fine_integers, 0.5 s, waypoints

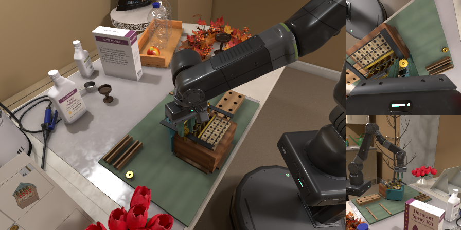R 554 -60 159, 0 0 -100, 91 42 0, 23. Camera 610 354 671, -3 -69 -73, -100 7 -2
55354,-5991,15945,-16916,-26468,-4,2329

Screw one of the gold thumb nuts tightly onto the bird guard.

55353,-5971,15885,-28421,-13375,10,0
